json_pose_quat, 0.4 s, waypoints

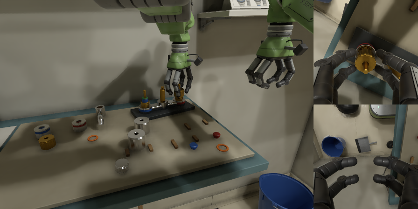R 425 -278 138, 0 0 -100, 0 100 0, 26, tips 19 -21 131, 18 21 131, -18 21 130, -18 -21 130. L 621 -59 83, 0 0 -100, -56 83 1, 37, tips 18 27 147, 18 -26 147, -18 -27 147, -18 26 147. Base. Camera -35 187 336, 89 -21 -41, -24 -97 -3
{"right": {"position": [0.425, -0.278, 0.138], "rotation": [0.002, -0.001, -1.000, 0.000], "gripper": 0.026, "thumb": [0.019, -0.021, 0.131], "index": [0.018, 0.021, 0.131], "middle": [-0.018, 0.021, 0.130], "ring": [-0.018, -0.021, 0.130]}, "left": {"position": [0.621, -0.059, 0.083], "rotation": [0.001, 0.295, -0.955, -0.003], "gripper": 0.037, "thumb": [0.018, 0.027, 0.147], "index": [0.018, -0.026, 0.147], "middle": [-0.018, -0.027, 0.147], "ring": [-0.018, 0.026, 0.147]}, "base": [0.000, 0.000, 0.000]}

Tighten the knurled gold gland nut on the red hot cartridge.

{"right": {"thumb": [0.019, -0.022, 0.131], "index": [0.018, 0.022, 0.131]}, "left": {"position": [0.620, -0.059, 0.083], "rotation": [0.000, 0.690, -0.724, -0.003], "middle": [-0.018, -0.027, 0.146], "ring": [-0.018, 0.027, 0.147]}}
